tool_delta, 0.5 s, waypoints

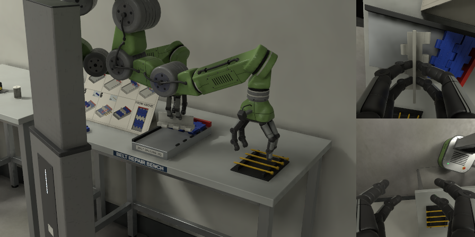R 223 566 1271, 0 100 0, -79 0 61, 87, tips 18 -59 147, 18 44 146, -18 38 146, -18 -37 147. L 3 671 1820, 0 100 -1, 39 0 92, 0, tips 18 5 145, 18 -10 146, -18 -9 146, -18 6 146. Base. Camera 795, 0 35 94, 100 -1 0

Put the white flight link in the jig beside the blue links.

R500499500500500499499t500500500i500500499m500500500r500500500 L516509518500501520500t500471480i500541469m500542468r500460468 B500501500
